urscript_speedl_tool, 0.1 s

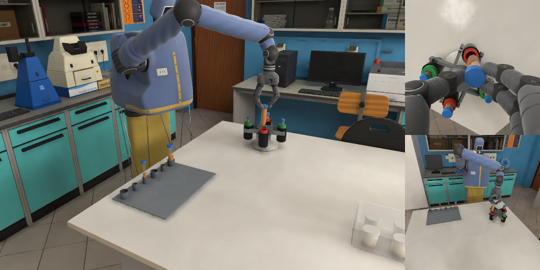R 321 484 1590, -4 100 -1, -100 -4 -8, 21, tips 0 -21 176, 15 23 178, -15 21 178. Base. Camera 1666, -1 38 93, 100 2 0

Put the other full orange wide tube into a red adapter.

speedl(in_tool([0.005, 0.004, 0.000, 0.00, 0.00, 0.00]), a=5)
rq_move(245)
set_thumb([0.000, 0.000, 0.000])
set_index([0.000, 0.000, 0.000])
set_middle([0.000, 0.000, 0.000])
set_base([0.000, 0.000, 0.00])
